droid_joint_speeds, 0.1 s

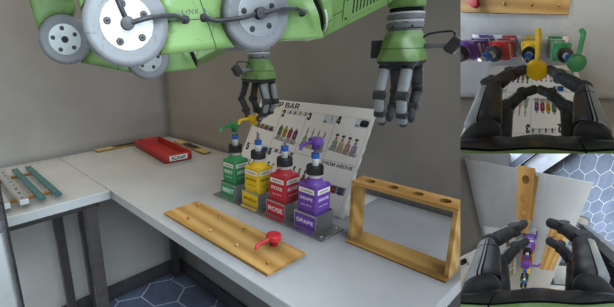R joints 12 10 72 30 121 147 -89, 571 -304 1100, 0 0 -100, -95 -30 0, 29, tips 18 -22 147, 18 22 147, -18 23 147, -18 -22 147. L joints -12 9 55 50 116 153 45, 556 96 1054, -1 0 -100, -12 99 0, 27, tips 19 20 146, 18 -22 146, -18 -6 141, -18 5 141. Torso joints 837. Base. Camera -41 -700 1220, 52 82 -27, 84 -54 -3

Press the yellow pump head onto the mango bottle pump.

[0.00, 0.02, -0.02, 0.00, 0.01, -0.01, 0.01, 0.77, 0.000, 0.000, 0.000, 0.000, 0.000, 0.000, 0.000, 0.000, 0.000, 0.000, 0.000, 0.000, 0.01, 0.05, -0.08, 0.01, 0.05, -0.05, 0.04, 0.91, 0.000, 0.011, 0.002, 0.000, -0.010, 0.010, 0.000, -0.011, 0.006, 0.000, 0.010, 0.005, 0.000, 0.000, 0.000, 0.00]
